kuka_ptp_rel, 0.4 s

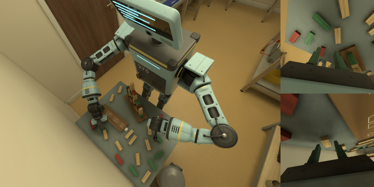R joints 80 28 -102 77 -92 25 -17, 555 -54 31, 32 59 -74, -88 48 0, 44. L joints 100 56 -113 126 -89 71 89, 289 228 112, -23 -9 -97, 36 -93 0, 44. Torso joints 507. Base. Camera 534 324 1009, -36 -34 -87, -65 76 -3

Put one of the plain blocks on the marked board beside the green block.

R: PTP_REL {A1 -1.28, A2 -0.75, A3 0.13, A4 -1.70, A5 0.32, A6 -0.78, A7 -1.15}
